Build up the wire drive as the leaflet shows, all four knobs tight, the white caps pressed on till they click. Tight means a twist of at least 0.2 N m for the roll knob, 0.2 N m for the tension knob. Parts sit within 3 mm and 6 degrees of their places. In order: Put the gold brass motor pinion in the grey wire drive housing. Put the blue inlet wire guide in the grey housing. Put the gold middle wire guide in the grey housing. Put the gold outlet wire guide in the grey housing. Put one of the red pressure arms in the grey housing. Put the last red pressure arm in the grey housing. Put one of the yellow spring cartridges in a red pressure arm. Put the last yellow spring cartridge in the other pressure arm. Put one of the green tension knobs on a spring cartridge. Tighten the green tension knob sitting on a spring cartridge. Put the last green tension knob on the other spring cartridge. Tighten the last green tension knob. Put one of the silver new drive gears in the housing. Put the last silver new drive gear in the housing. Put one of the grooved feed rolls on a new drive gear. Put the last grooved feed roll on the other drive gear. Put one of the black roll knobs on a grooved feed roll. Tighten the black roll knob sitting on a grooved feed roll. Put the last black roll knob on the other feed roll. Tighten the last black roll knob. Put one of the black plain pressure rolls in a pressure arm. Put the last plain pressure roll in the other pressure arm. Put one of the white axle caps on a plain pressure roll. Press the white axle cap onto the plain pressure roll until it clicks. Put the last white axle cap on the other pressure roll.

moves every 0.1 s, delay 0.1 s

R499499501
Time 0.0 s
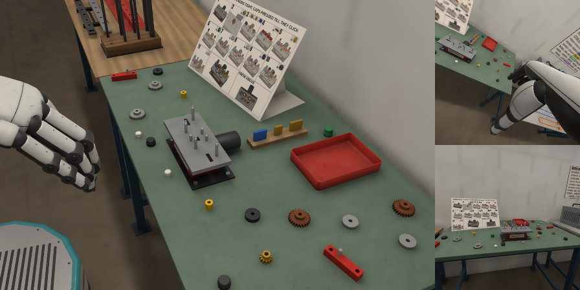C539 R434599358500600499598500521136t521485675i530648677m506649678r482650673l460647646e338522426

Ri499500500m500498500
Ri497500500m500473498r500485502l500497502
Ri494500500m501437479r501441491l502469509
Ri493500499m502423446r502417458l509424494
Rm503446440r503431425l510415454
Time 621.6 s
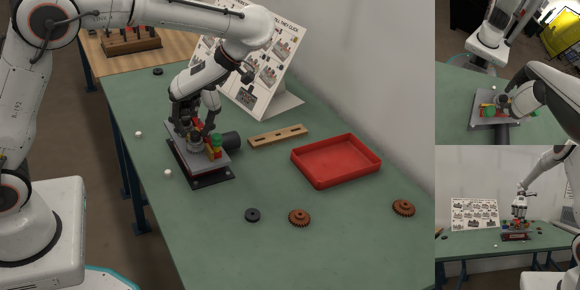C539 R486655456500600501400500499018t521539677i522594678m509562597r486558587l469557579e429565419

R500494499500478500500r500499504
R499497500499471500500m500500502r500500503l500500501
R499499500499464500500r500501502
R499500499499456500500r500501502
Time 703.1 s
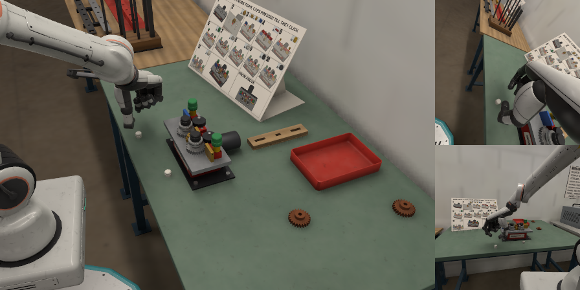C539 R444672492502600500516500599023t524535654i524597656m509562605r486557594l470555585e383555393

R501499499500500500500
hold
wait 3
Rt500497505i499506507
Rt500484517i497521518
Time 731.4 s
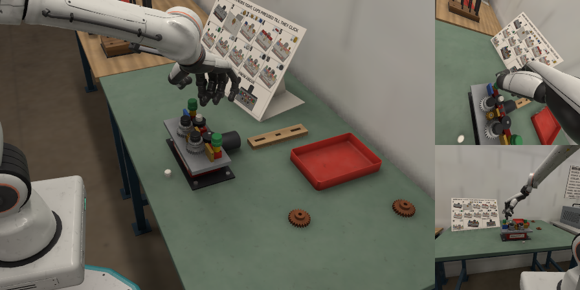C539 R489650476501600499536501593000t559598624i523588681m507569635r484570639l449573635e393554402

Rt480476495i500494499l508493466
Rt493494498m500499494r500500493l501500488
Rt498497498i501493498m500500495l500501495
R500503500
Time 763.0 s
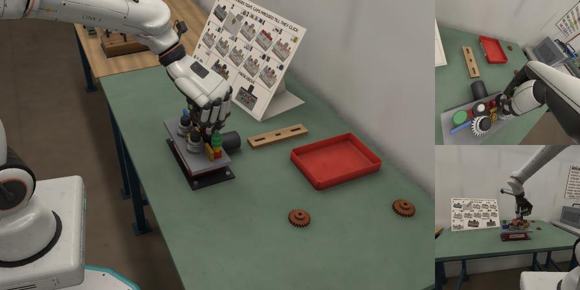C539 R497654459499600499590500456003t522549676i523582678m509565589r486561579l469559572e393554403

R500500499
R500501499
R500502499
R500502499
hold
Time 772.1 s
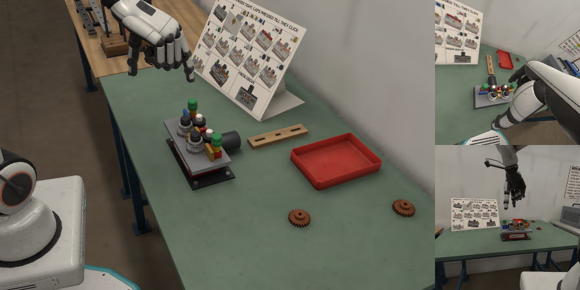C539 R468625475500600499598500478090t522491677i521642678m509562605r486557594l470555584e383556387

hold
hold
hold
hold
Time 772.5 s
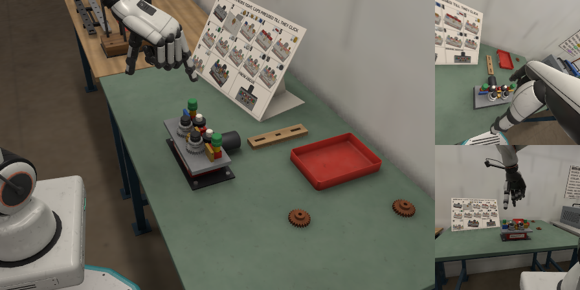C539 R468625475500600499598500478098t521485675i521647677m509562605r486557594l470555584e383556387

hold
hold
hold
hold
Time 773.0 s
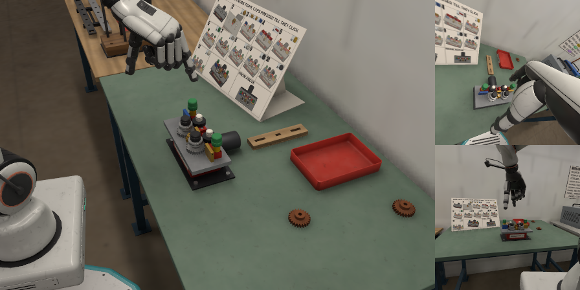C539 R468625475500600499598500478098t521485675i521647677m509562605r486557594l470555584e383556387

hold
hold
hold
hold
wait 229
done
